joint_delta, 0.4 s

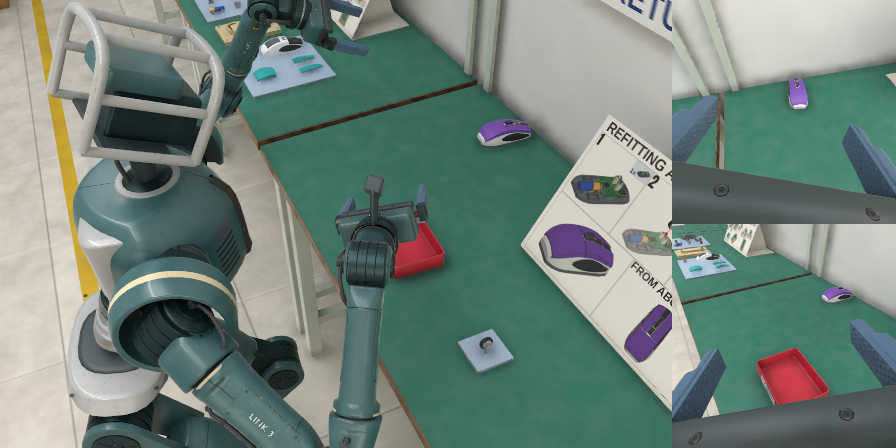R joints 49 42 -22 131 -91 61 -15, 398 -53 249, 32 91 -26, 93 -26 24, 110. L joints 38 67 16 123 -116 92 9, 448 415 313, 90 3 -43, -9 -97 -24, 110. Torso joints 255. Base. Camera 216 -893 978, 8 74 -67, 98 -17 -6

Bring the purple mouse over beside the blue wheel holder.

R500500500500499500500500 L499500500500499500500500 B505505501
